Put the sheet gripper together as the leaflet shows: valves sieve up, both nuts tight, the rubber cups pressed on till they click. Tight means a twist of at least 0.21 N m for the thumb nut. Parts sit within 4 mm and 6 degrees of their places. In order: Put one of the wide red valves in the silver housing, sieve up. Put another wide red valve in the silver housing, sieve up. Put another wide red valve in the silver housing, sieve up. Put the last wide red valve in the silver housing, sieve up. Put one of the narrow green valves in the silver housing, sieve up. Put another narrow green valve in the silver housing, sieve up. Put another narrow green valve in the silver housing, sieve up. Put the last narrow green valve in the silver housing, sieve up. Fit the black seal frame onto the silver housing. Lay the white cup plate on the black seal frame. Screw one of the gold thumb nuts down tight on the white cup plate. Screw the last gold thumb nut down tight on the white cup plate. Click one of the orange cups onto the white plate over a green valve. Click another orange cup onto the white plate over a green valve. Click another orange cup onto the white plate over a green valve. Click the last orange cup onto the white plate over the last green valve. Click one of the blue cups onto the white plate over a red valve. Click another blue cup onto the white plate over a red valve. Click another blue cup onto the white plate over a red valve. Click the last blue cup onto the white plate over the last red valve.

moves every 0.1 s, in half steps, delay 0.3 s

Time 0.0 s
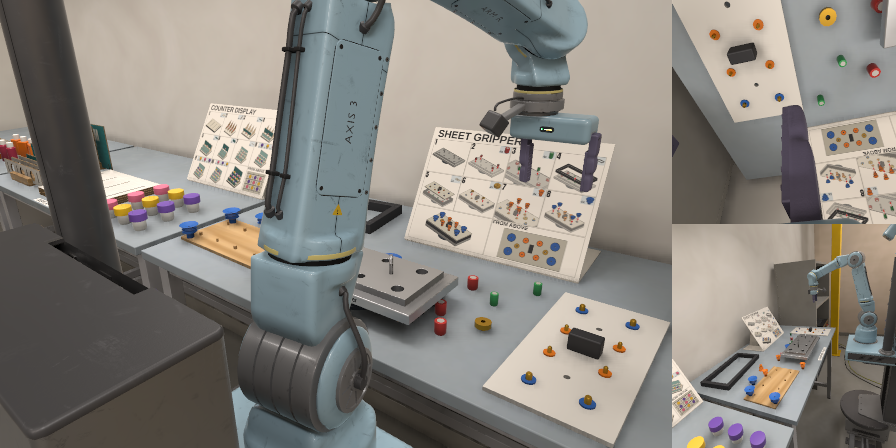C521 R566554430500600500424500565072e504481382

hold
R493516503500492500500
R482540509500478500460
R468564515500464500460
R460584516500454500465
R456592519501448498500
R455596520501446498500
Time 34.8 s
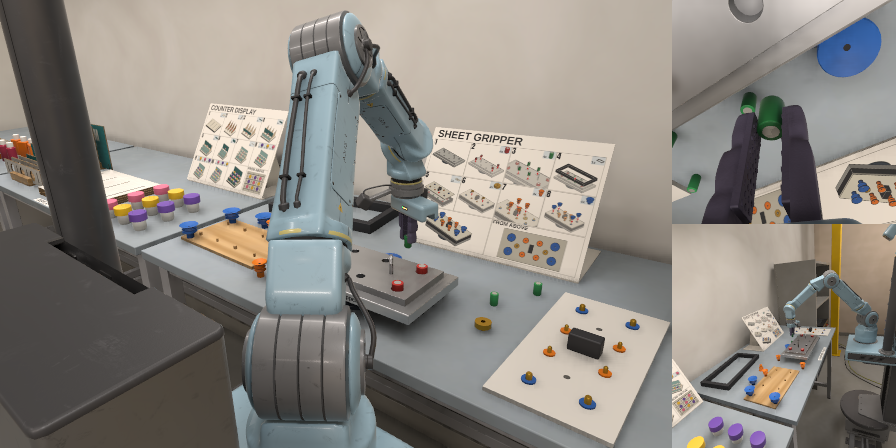C521 R530604495500600501450500587015e497508435

R487518494
R497506498
hold
hold
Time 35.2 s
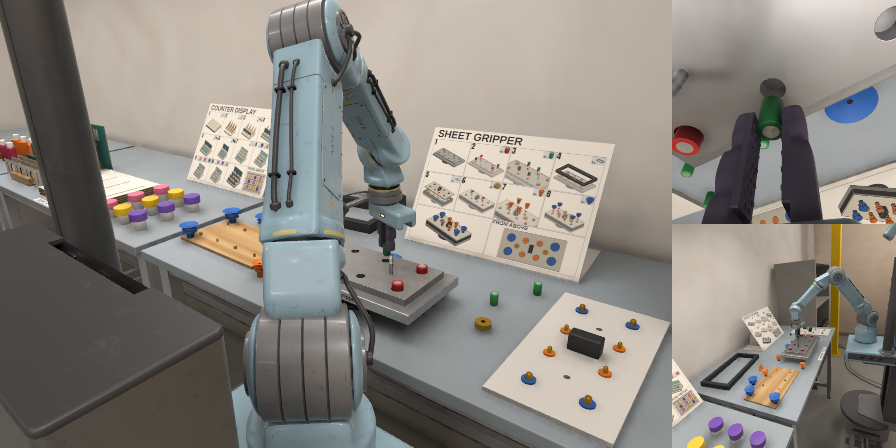C521 R518605488500600500450500587015e490503430

R500500500
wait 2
R500504500
R499508502
R499514502
R500516500
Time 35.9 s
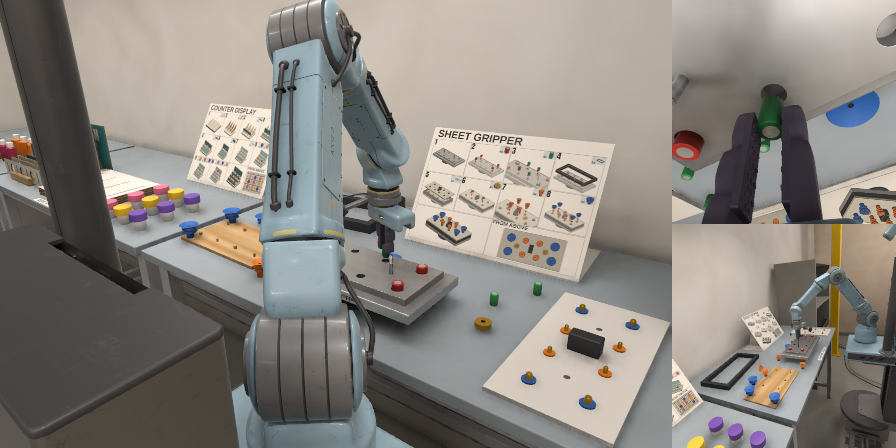C521 R518605488500600500450500587015e490503430

R500518500
R500518500
R500512500
R500506500500500500510
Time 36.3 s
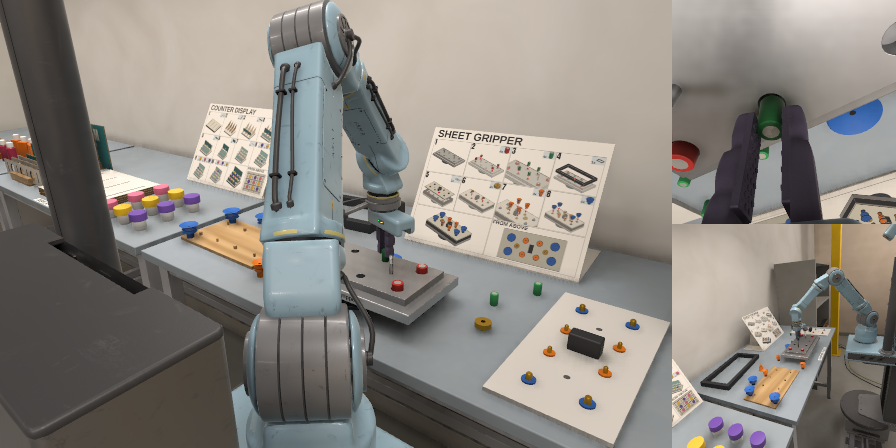C521 R518608488500600500450500587015e490504431

R499502502
R497500505
hold
hold
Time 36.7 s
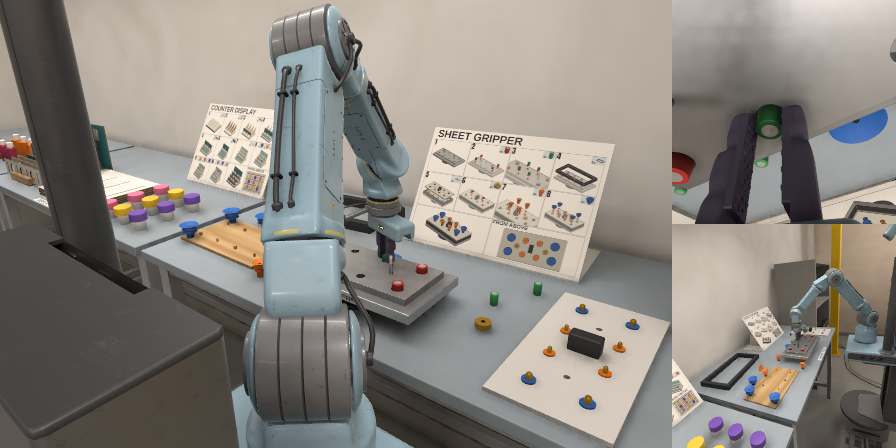C521 R518611488500600500450500587022e491506433

hold
R503472499500502500500
R507442500500506500500
R527422504500516500500
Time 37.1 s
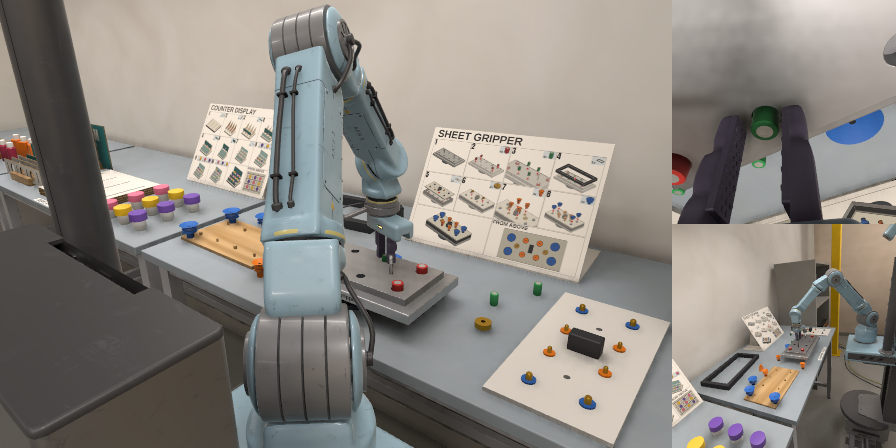C521 R518611488500600500450500587025e490506433

R553422511499526502500
R579440515499538502500
R594468518500546500500
R585520517500542500500
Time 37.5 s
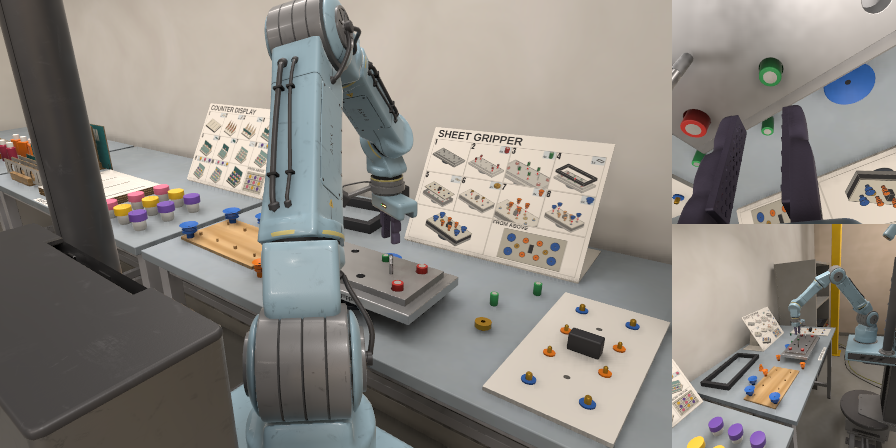C521 R522598489500600500458500591025e490502429

R568566514500534500500
R545594509500526500500
R527602506500518500500
R511590502500510500500
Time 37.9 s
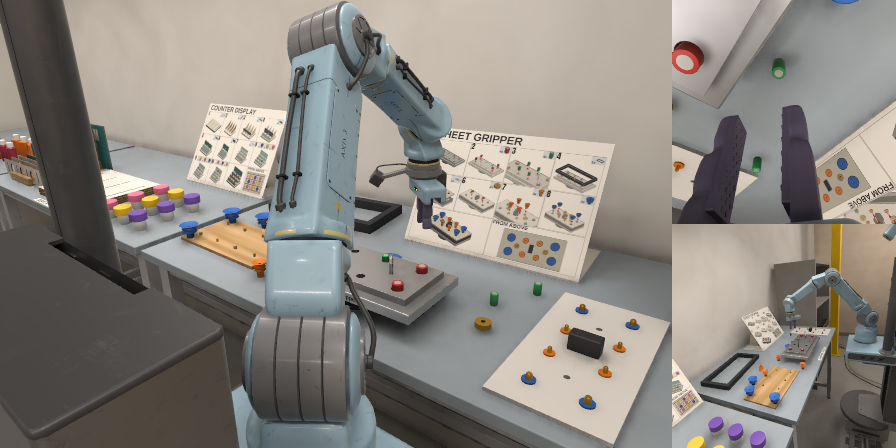C521 R540596492500600500487500599025e497505432

R504568501501506498500e503534528
R500536500e497520515
R498512499500502500500e498506503
hold
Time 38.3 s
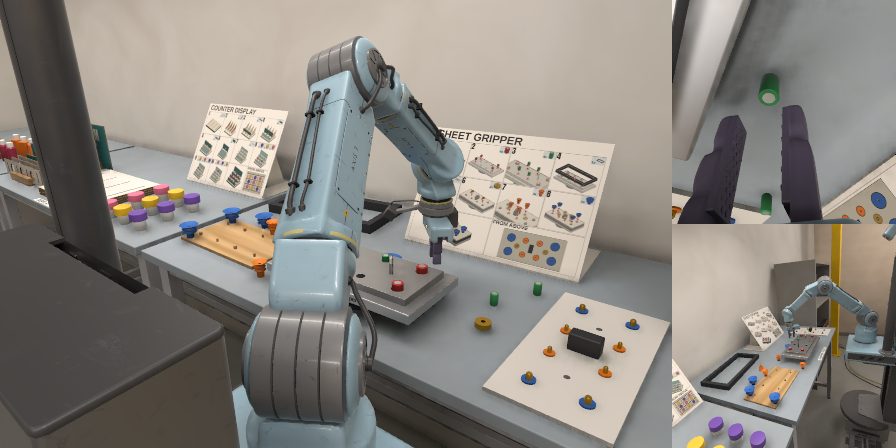C521 R545616493500600499499501600025e502517442

R500498500
R502500501
R506510499
R510522500
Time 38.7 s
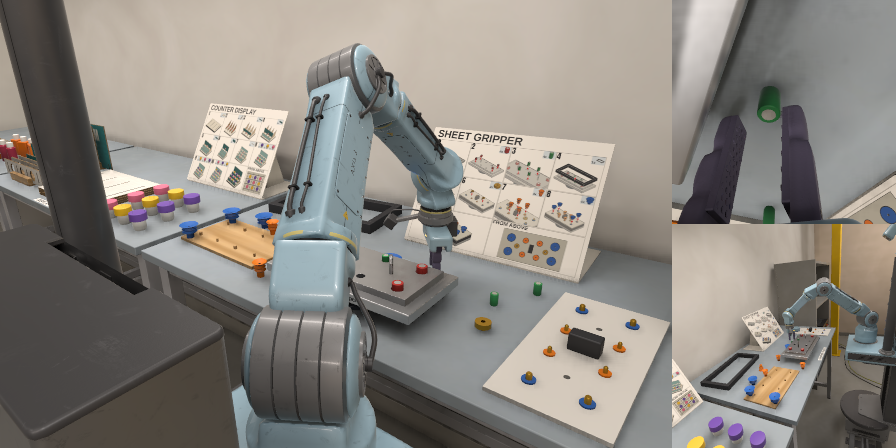C521 R545619493500600500501500600025e502519444

R508528498
R505526496
R502516494
hold
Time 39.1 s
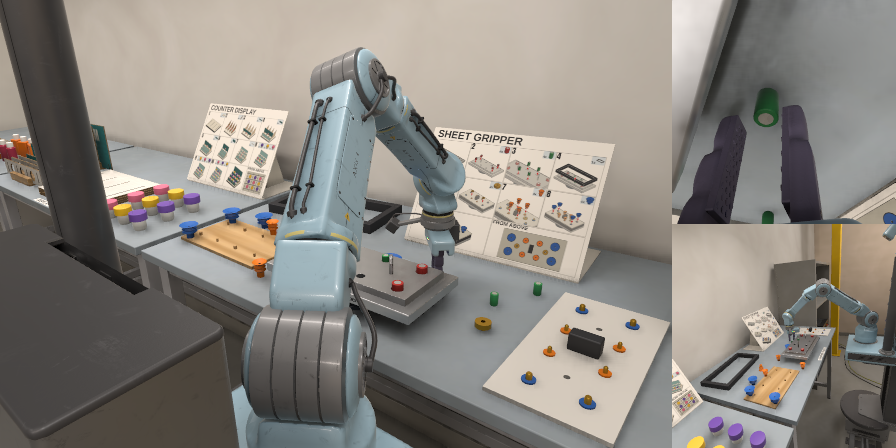C521 R546622493500600500501500600025e503521445

hold
R500498500500500500487
hold
hold
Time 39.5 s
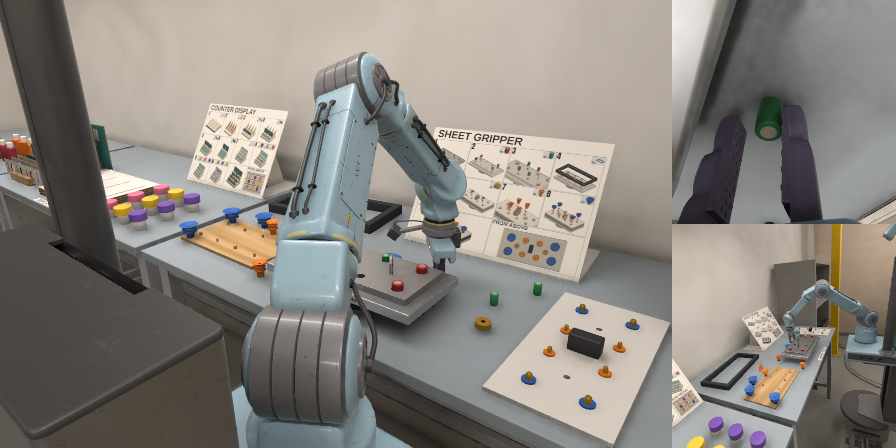C521 R547625492500600500501500600025e504522446

R500500500500500500495
hold
R500500500500500500495
hold
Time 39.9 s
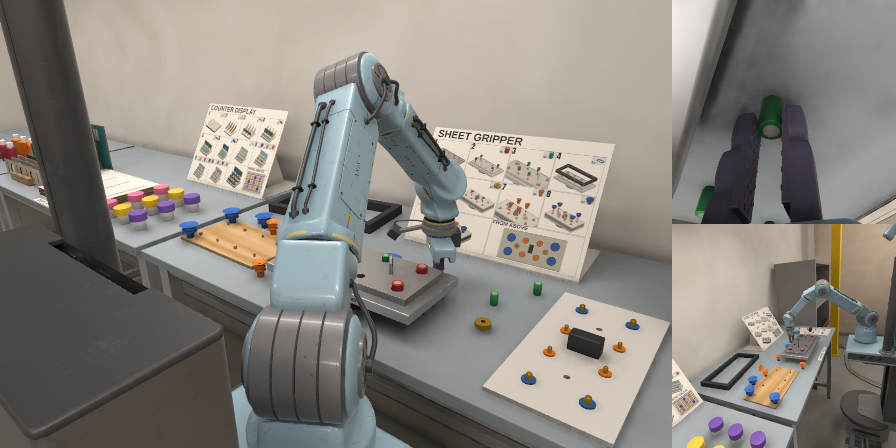C521 R547624492500600500501500600015e504522445

hold
R498474499500496500500
R494444501500494500500
R479420503500488500500
R457414507500480500500
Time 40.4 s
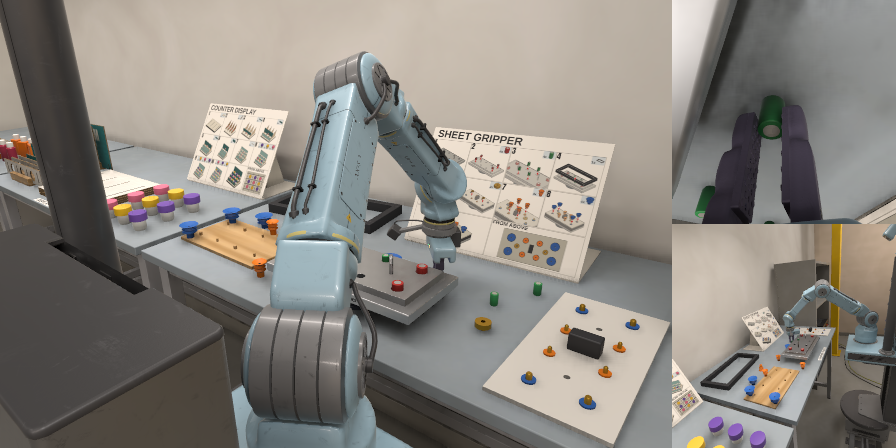C521 R547624492500600500501500600015e504522445

R429428512500472500500
R409450516500468500500
R400472519500470500500
R396486519500474500500
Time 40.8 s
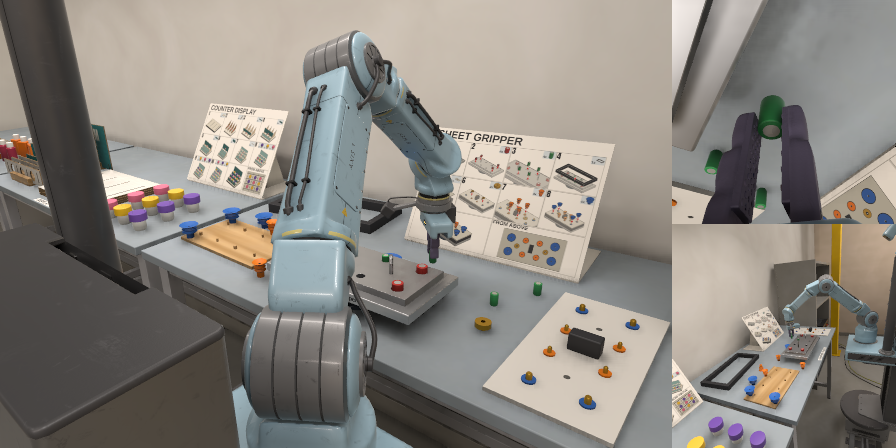C521 R542609493500600500491500600015e500513439

R393498519500474500500
R396504519500474500500
R421514514500476500500
R450524510500478500500
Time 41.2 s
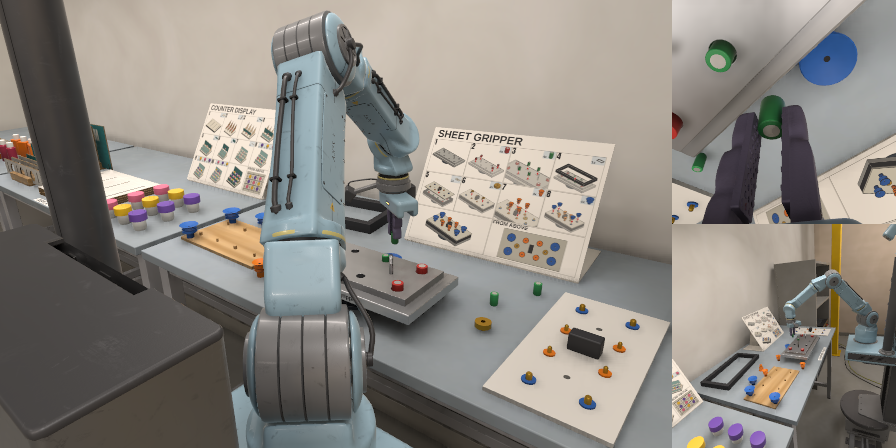C521 R521602497500600500469500595015e490508435

R478518504499486502500
R492506502
hold
hold
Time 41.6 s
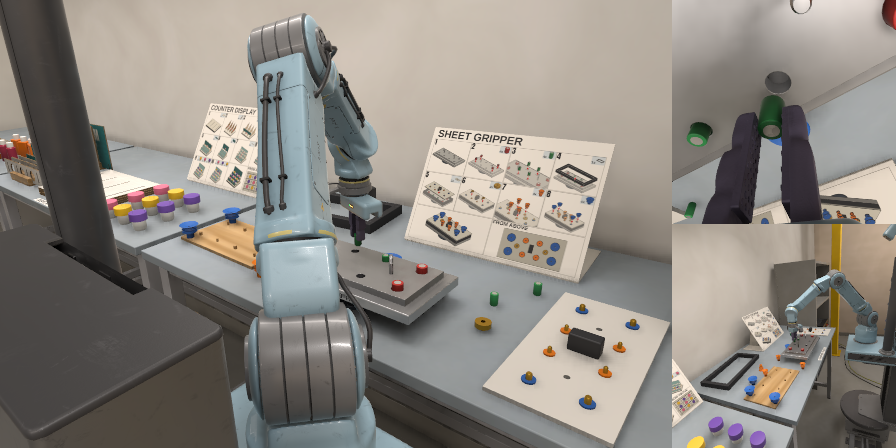C521 R505604500501600500454500589015e482508436

hold
R500504500
R500508500
R500512500
R501516498
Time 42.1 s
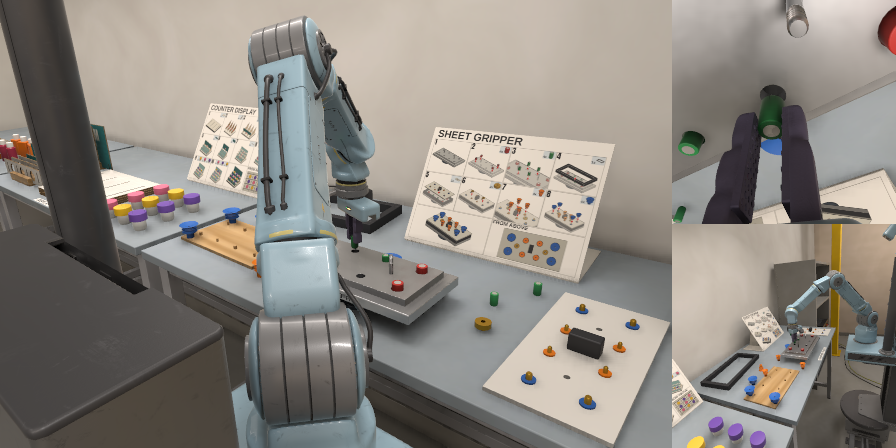C521 R503605501500600500450500587015e482509436

R500518500
R500516500
R500512500
R500506500501500498510
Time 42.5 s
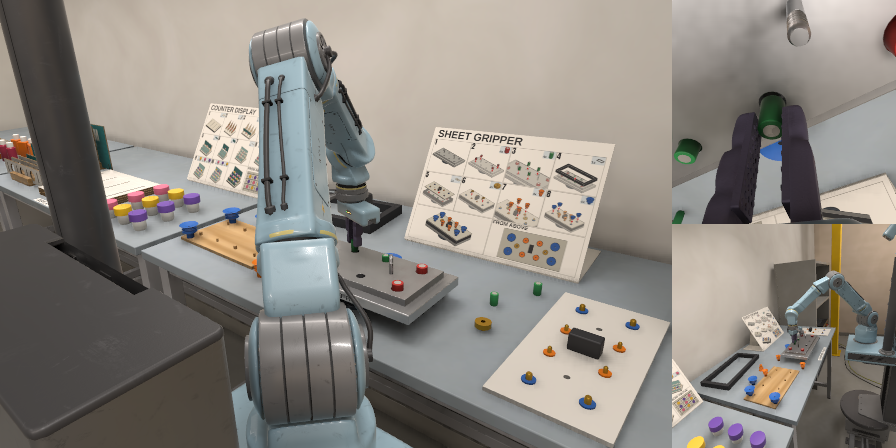C521 R503607501500600500451500587015e483510437

R499502502
R498500503
R498500503
hold
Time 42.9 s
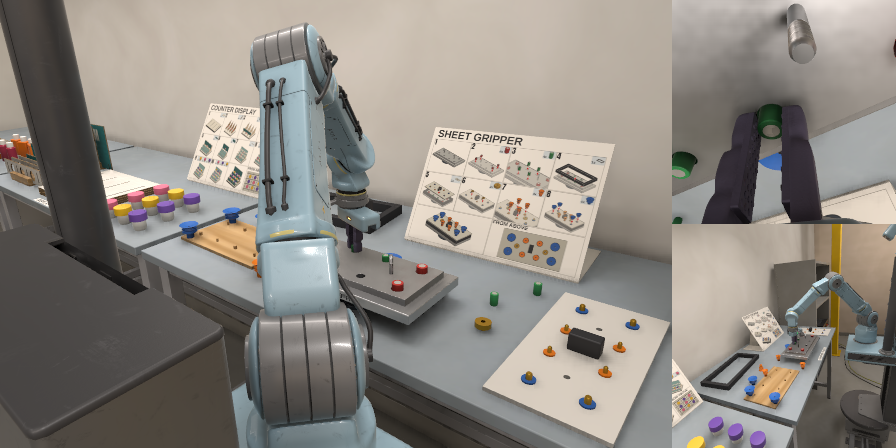C521 R503610501500600500451500587017e482511438

hold
hold
R507478497
R517456492
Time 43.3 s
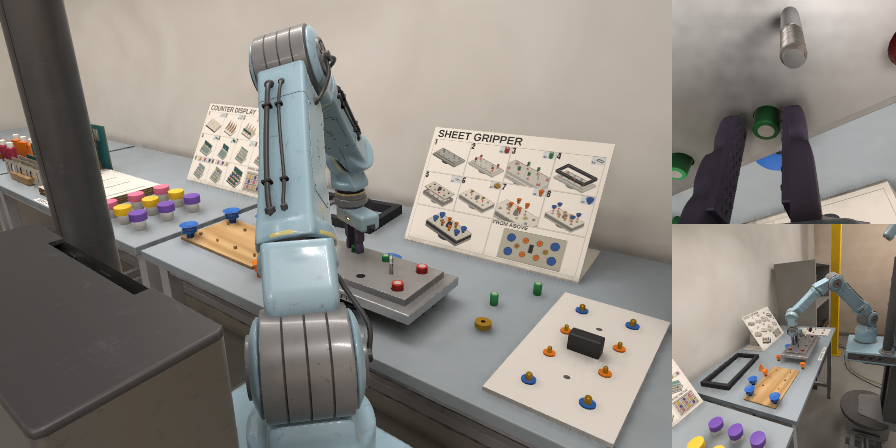C521 R502610501500600500451500587025e482511438

R546458478
R577478465e535478480
R591496458e542484485
R594504455e548490489
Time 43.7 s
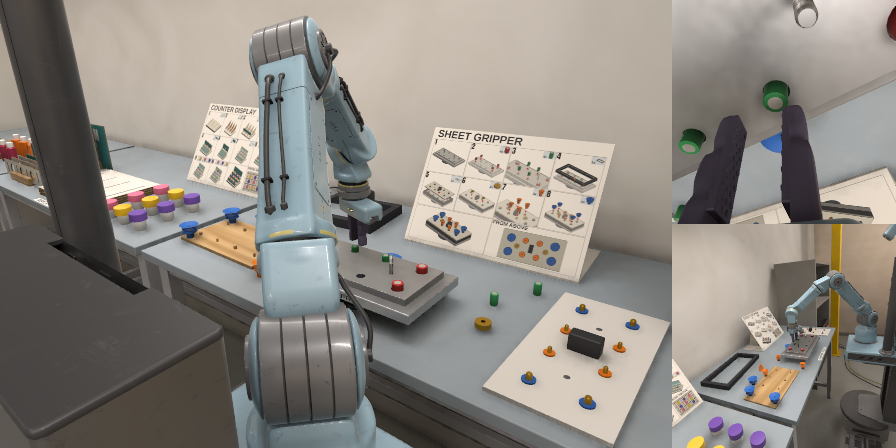C521 R505604500501600500450500587025e483509436

R595510456e552494492
R595514456e553498493
R594516455e555502494
R592516456e554504495
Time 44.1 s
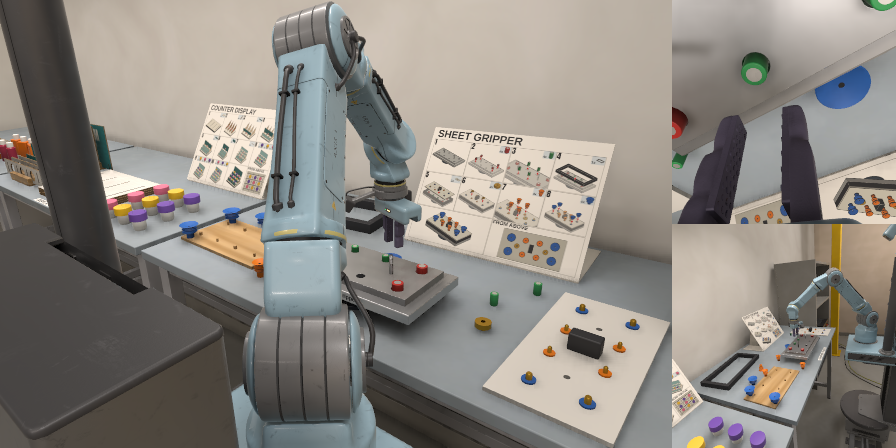C521 R524604490500600500450500587025e492505432

R591520458
R592524456
R590530457
R585536461
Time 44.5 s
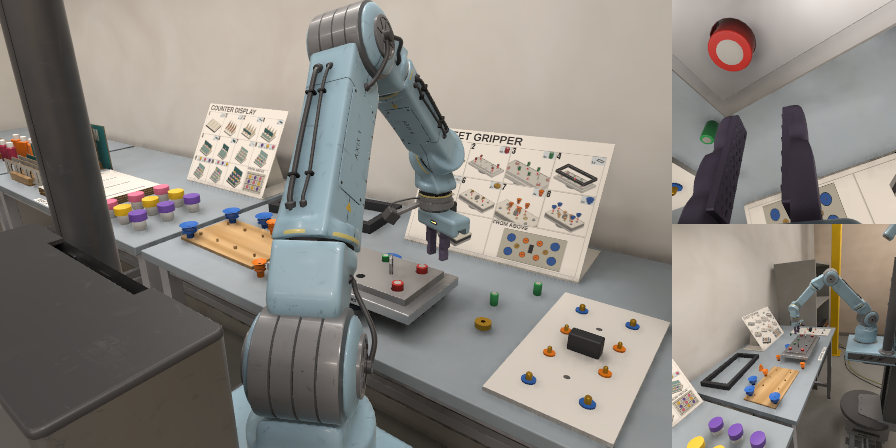C521 R545607481500600500451500587025e504505430

R562540472
R537538481
R516526491
hold
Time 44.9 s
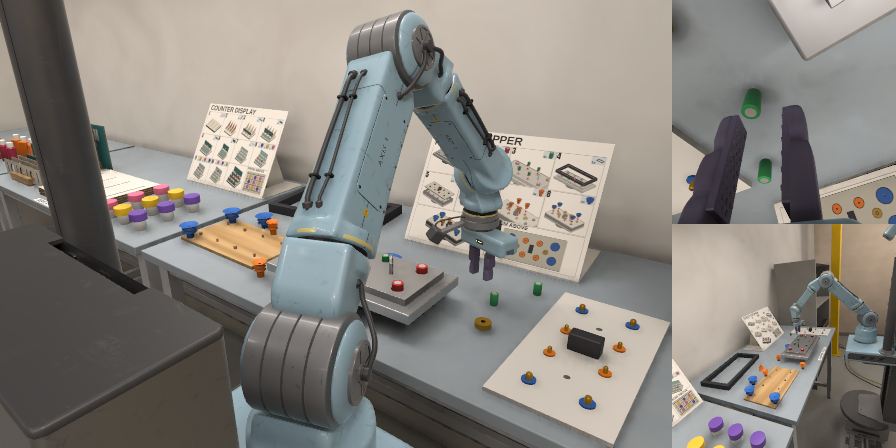C521 R563614472500600500451500587025e517509430

hold
hold
R506512502
R512522503
R511528502
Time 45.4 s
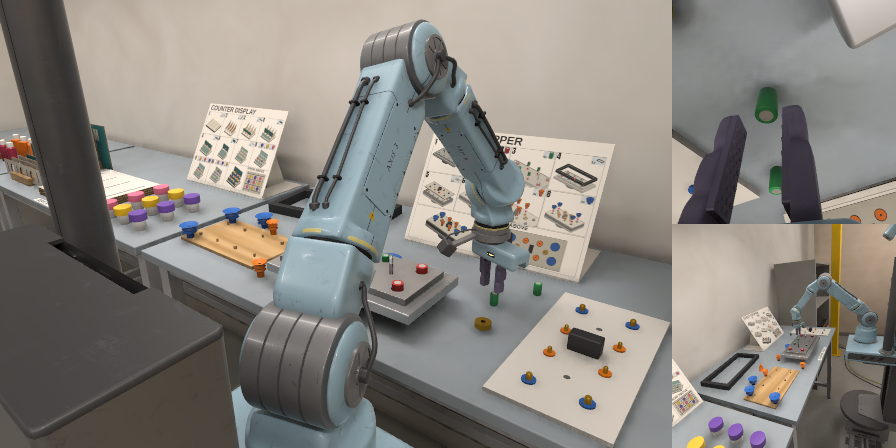C521 R566619470500600500450500587025e521512431

R506524499
R504516498
R502506497
hold
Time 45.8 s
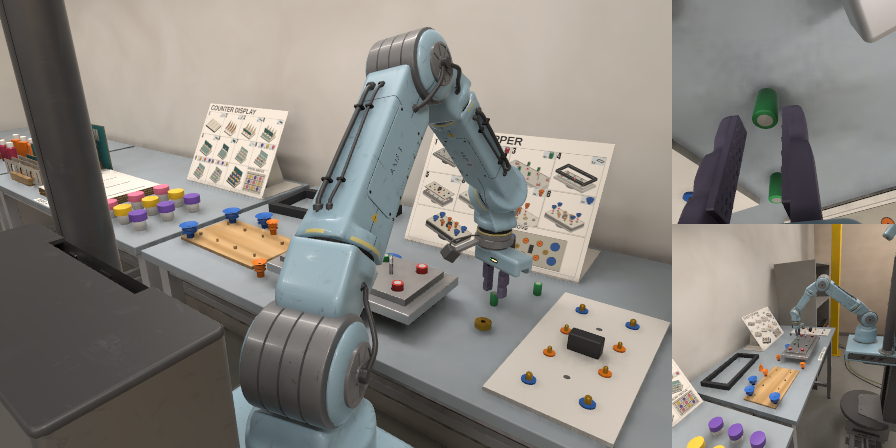C521 R568623470500600500451500587025e524514433

hold
R501500498500500500487
hold
hold
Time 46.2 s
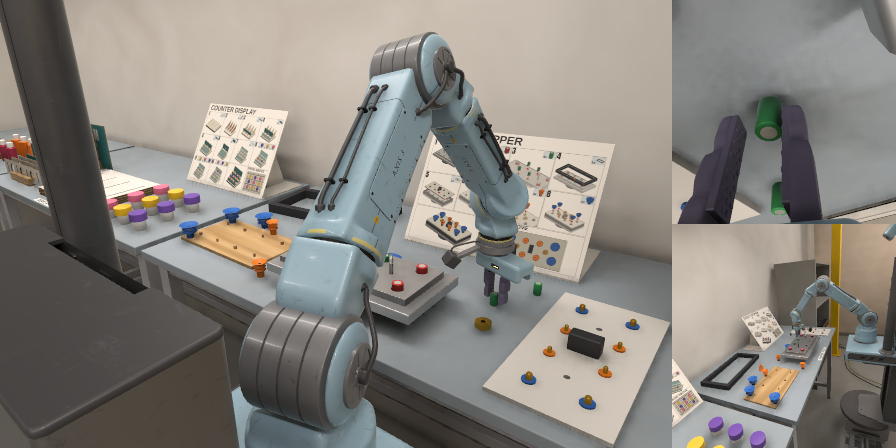C521 R569625470500600500451500587025e524515433

hold
hold
R500500500500500500495
hold
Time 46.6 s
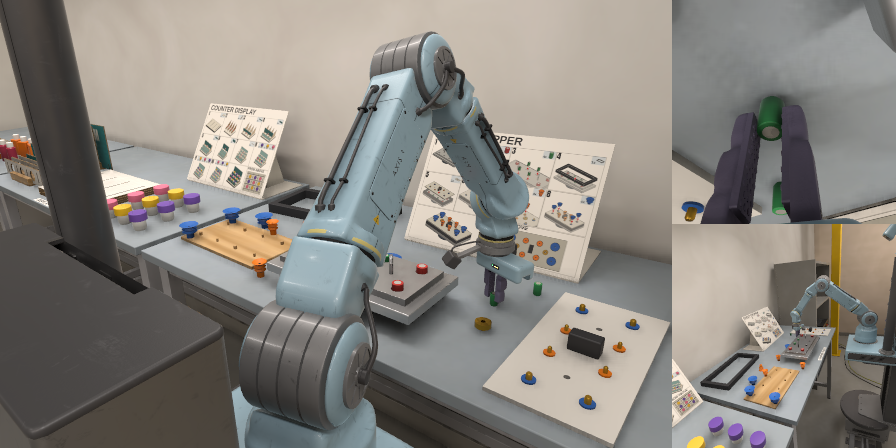C521 R569625470500600500451500587015e525515433

hold
R496470502
R487442501
R461424500
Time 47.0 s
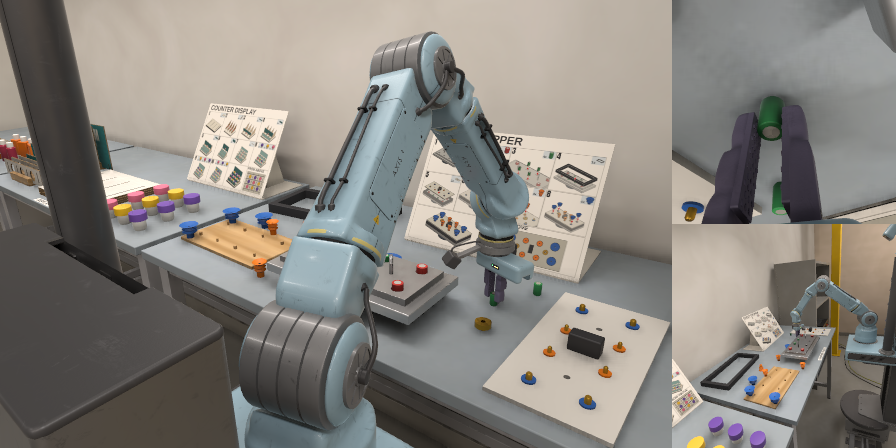C521 R569625470500600500451500587015e525515433

R437424501
R417430502
R405440501
R400450502
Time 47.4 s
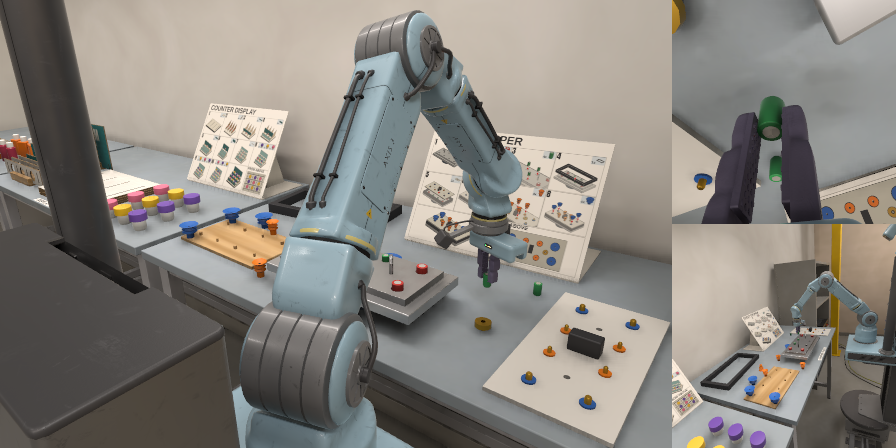C521 R563612470500600500451500587015e519509429

R397454503
R397460503
R394462503
R392470502
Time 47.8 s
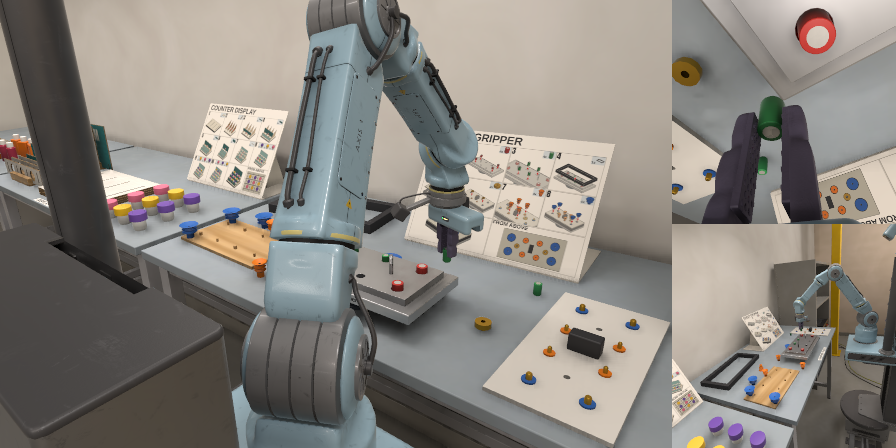C521 R543599470501600500451500587015e504498421

R392486502
R404518503
R416548503
R448564501
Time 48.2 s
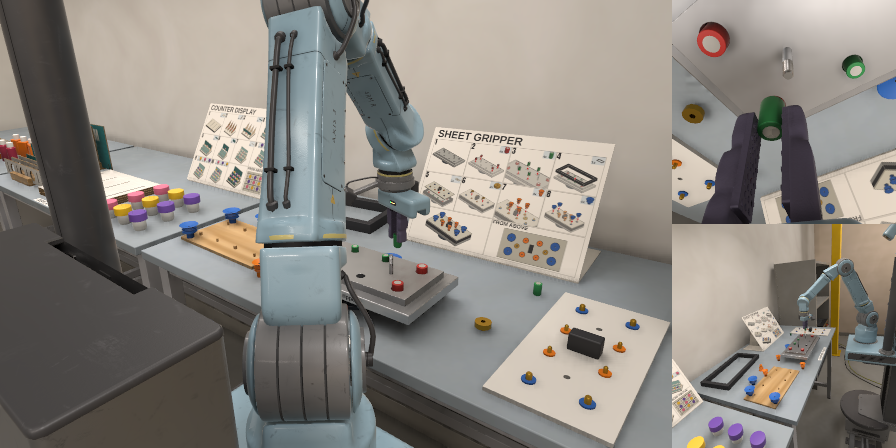C521 R522593471501600500451500587015e492492414

R480560501e488522535
R497536501e494516523
hold
hold
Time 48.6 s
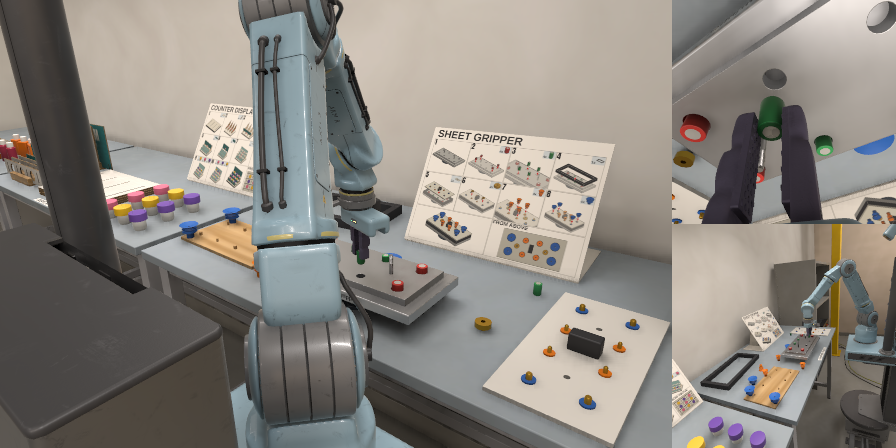C521 R505601472501600500451500587015e485493416

hold
hold
R500504500
R500510500
R500514500
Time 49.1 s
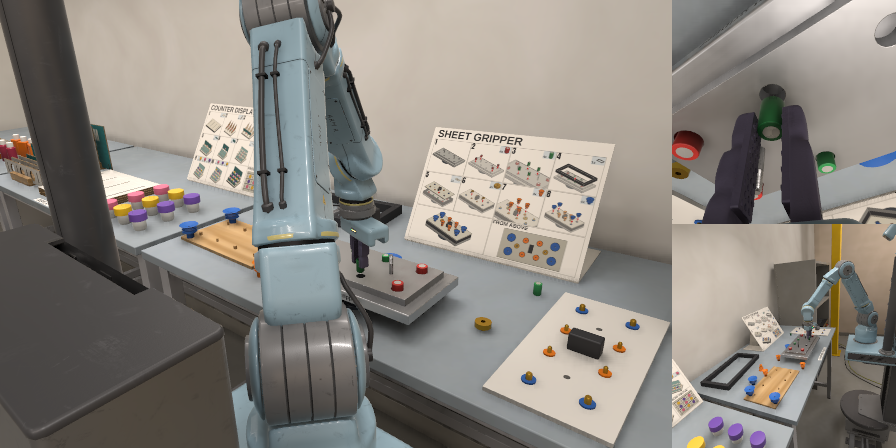C521 R505605472500600500451500587015e484495419

R500516500
R500518500
R500516500
R500512500
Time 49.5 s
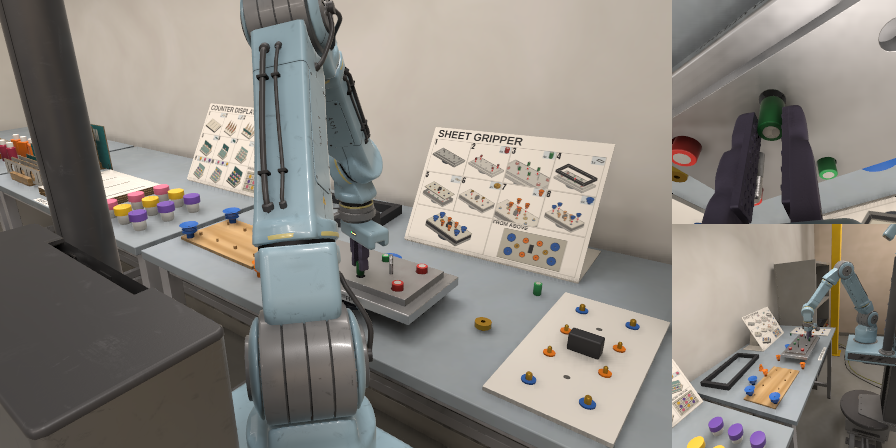C521 R505607472500600500451500587015e484496420

R500506500500500500510
R499502502
R498500503
R498500503
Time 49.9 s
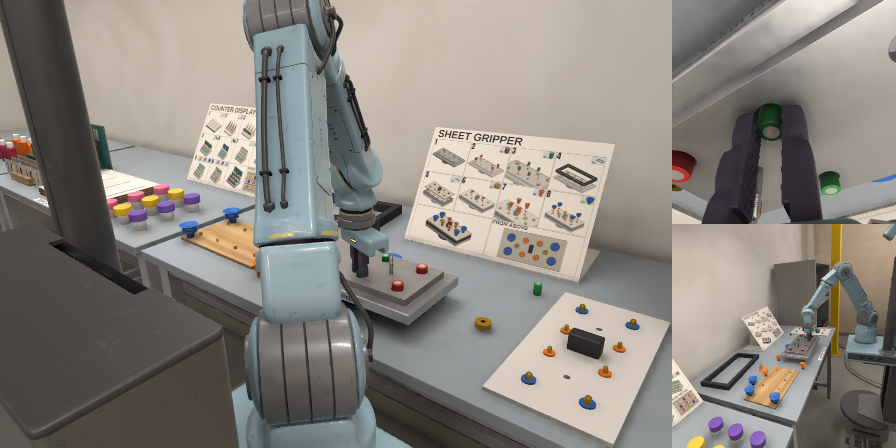C521 R504610472500600500450500587015e484497422

hold
hold
hold
hold
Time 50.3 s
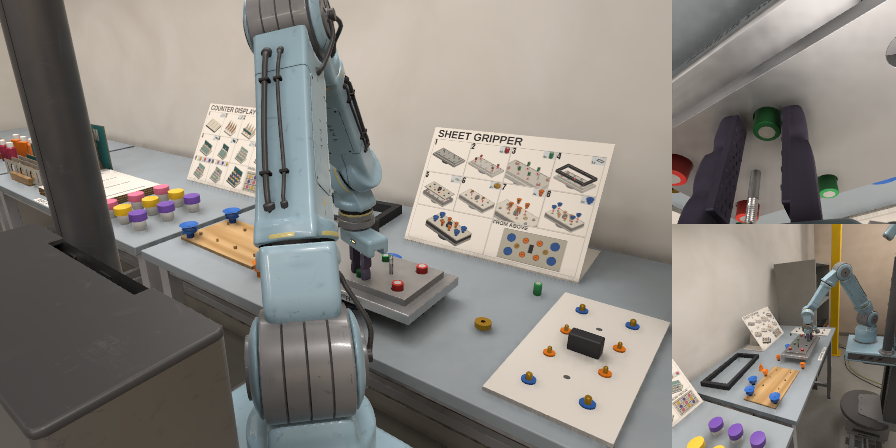C521 R504611472500600500450500587025e484498423

R502476501
R507448500
R528432502
R551434503
R578456507
R594482508
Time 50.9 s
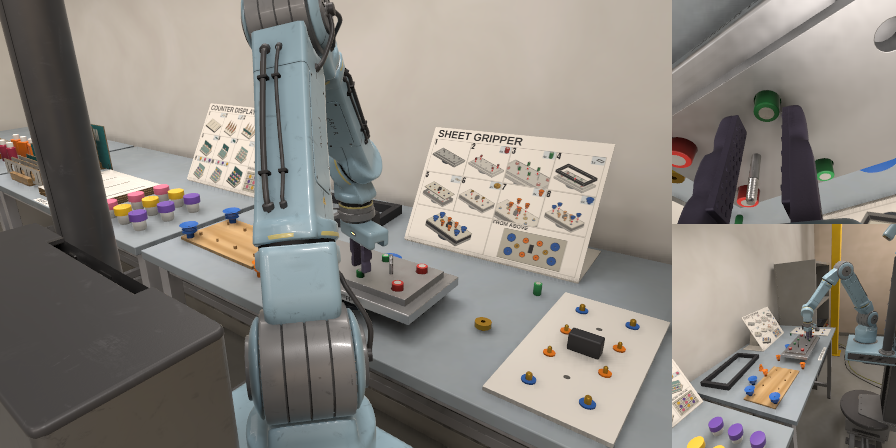C521 R505605472500600500451500587025e484495419

R600506510
R601518508
R599524507
R598530508
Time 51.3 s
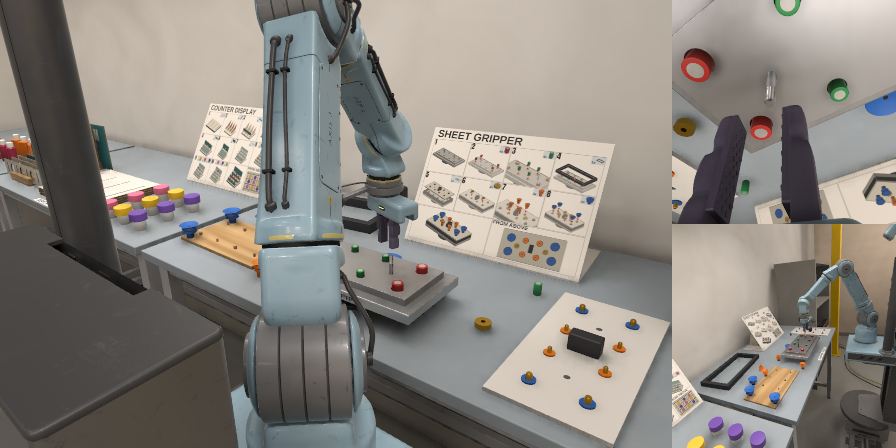C521 R520595473500600500450500587025e491493416

R598532508
R596530507
R598530506
R596530507
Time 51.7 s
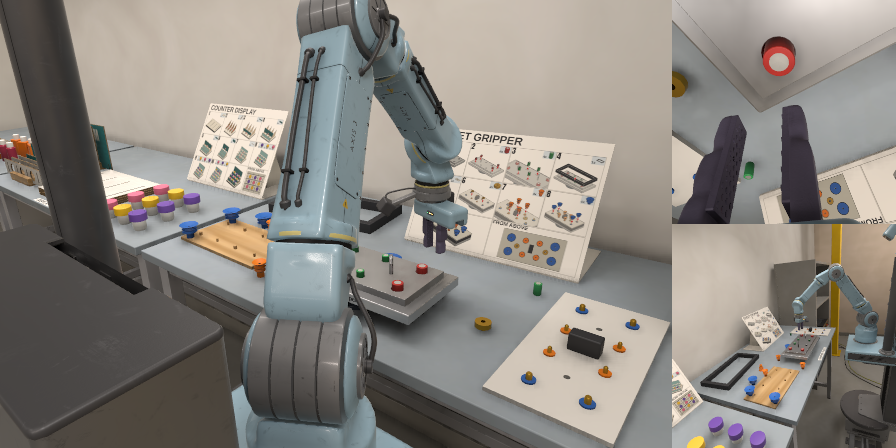C521 R542600475500600500450500587025e503499424

R596532507
R596532507
R595534509
R592536507
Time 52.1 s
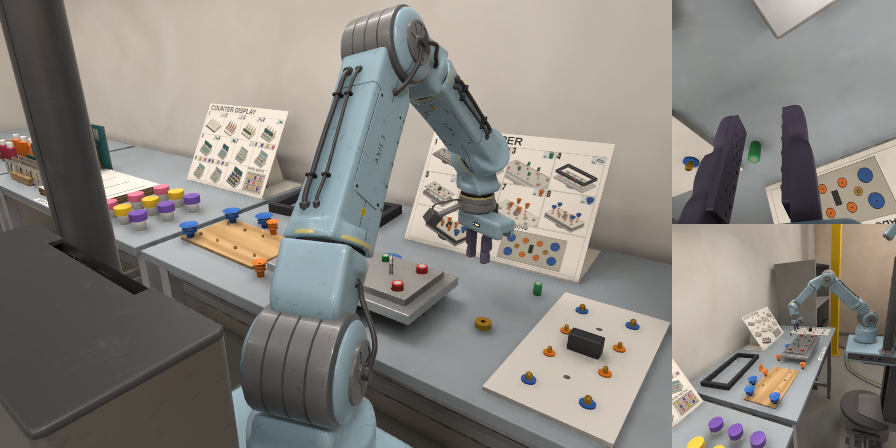C521 R563607476500600500450500587025e517508429

R573536506
R551530503
R523518501
R507506500
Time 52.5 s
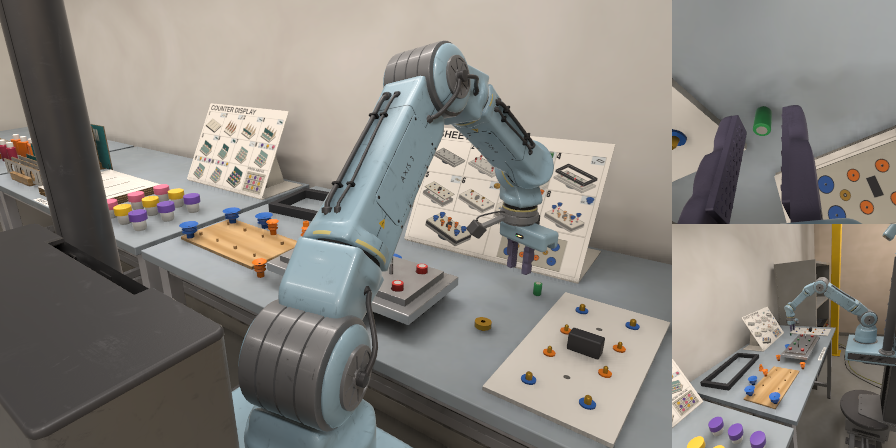C521 R581613478500600500450500587025e531520433

hold
hold
R505512503
R510522507
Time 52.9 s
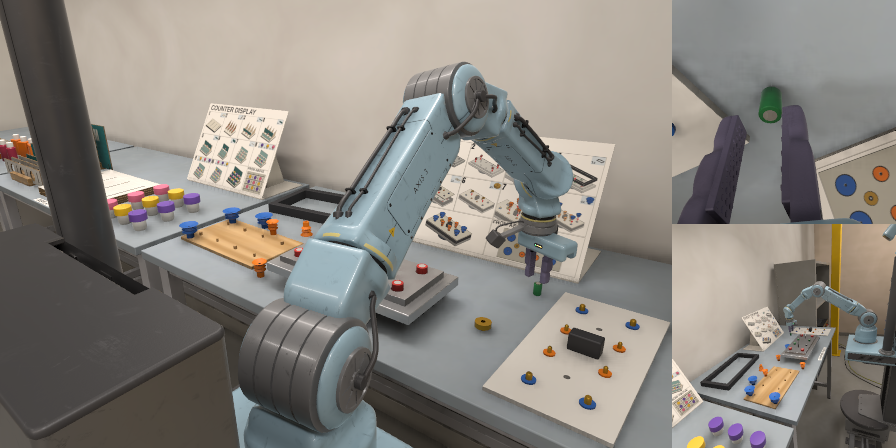C521 R591619478500600500450500587025e536525434

R511528505
R507526500
R502516497
R502506497
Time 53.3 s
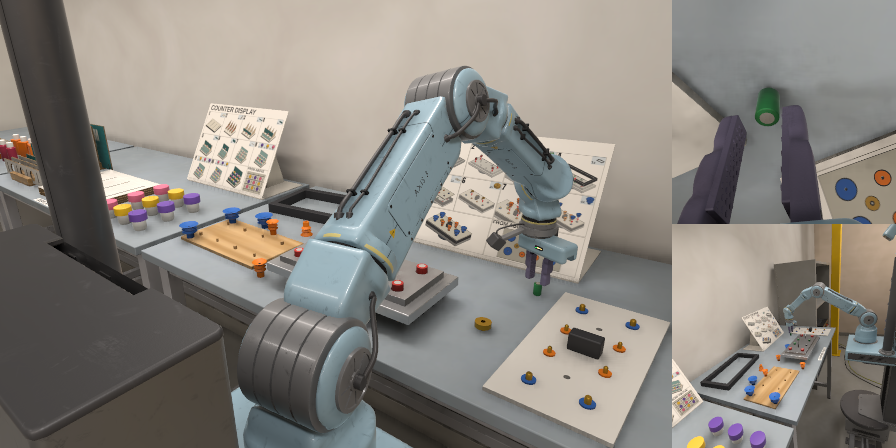C521 R592621479500600500450500587025e537527435

hold
R501500498
R500500500500500500487
hold
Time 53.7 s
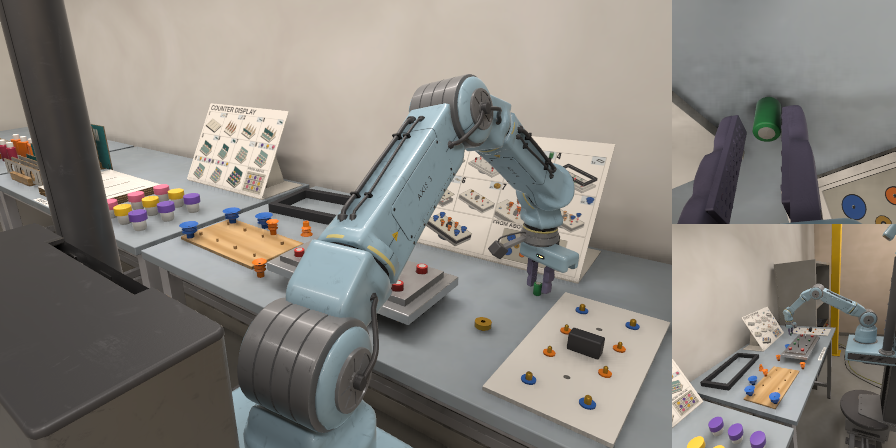C521 R593625479500600500450500587025e539530436

R500500500
hold
R500500500500500500495
hold
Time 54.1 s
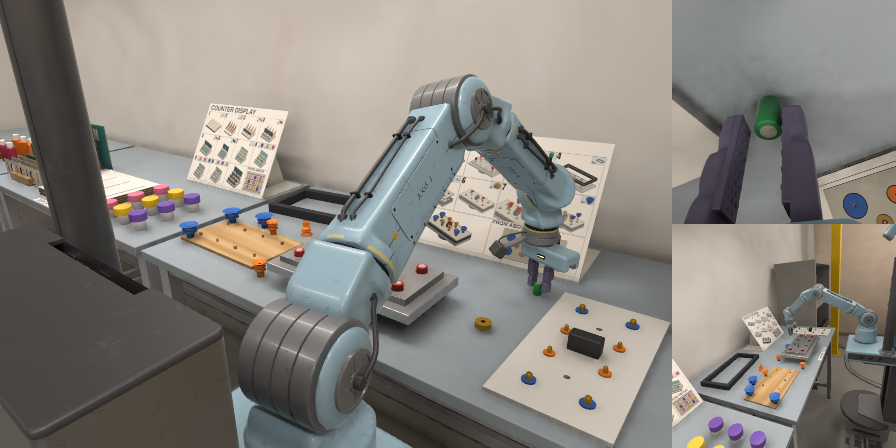C521 R593625479500600500450500587017e539530436

hold
hold
R496474499
R488448499500498500500e477470494
R461434500500496500500
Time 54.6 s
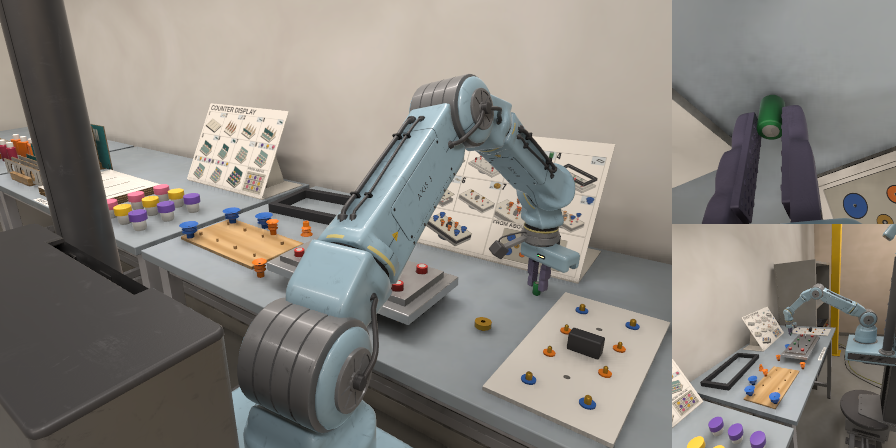C521 R593625479500600500450500587015e539530436

R432438504500494500500
R412446505500494500500
R402462506
R397474505499496502500
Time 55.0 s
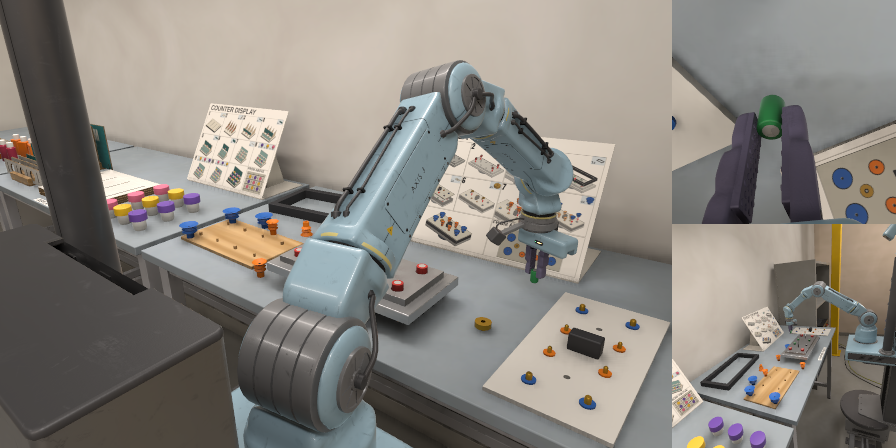C521 R589616479500600500449500586015e534523434

R396480504
R394484503500496500500
R395486506500494500500
R395486506
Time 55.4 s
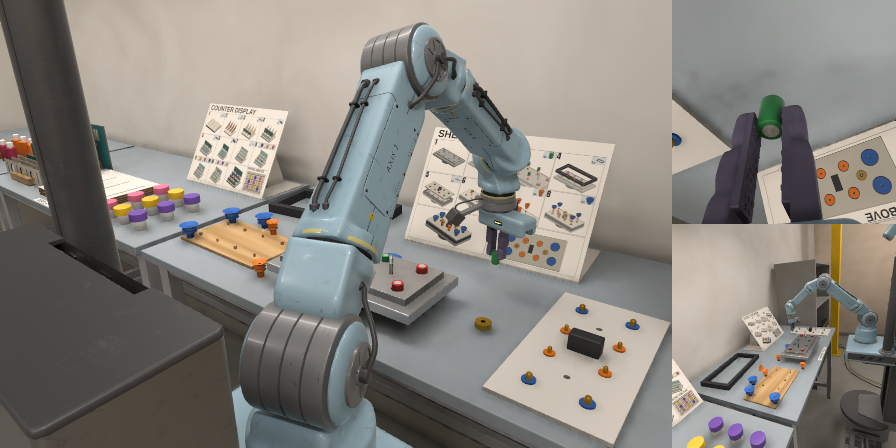C521 R569607480500600501446500584015e520511431

R395486506499496502500
R393488505499494502500
R396488504500494500500
R395486506500496500500
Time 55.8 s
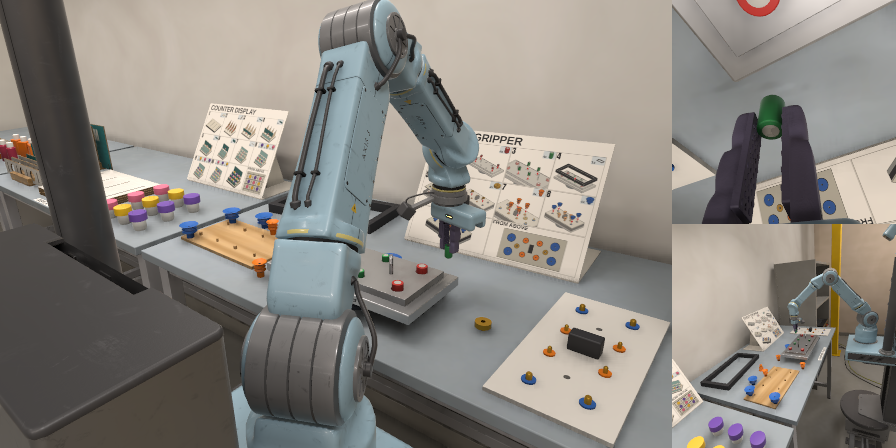C521 R546603481500600501444500583015e506504428

R395486506500496500500
R395490506500496500500
R396494504499496502500
R393500505499496502500
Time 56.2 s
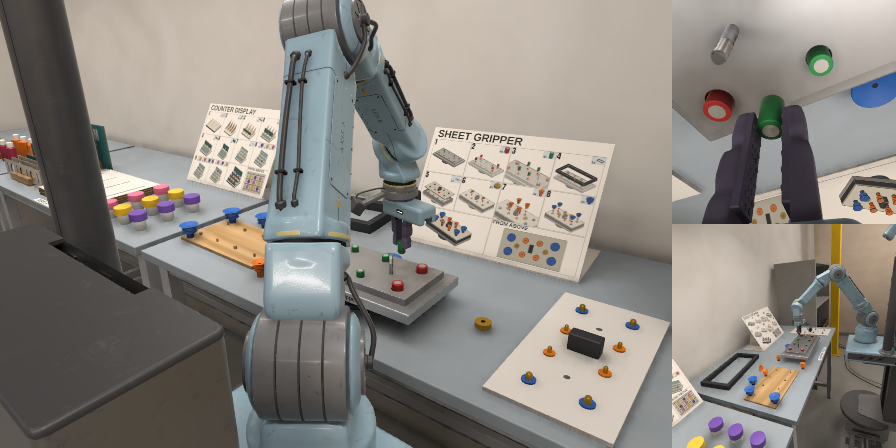C521 R522600482500600500441500581015e494499425

R400512505500494500500
R430528503
R462538503500496500500
R484526502
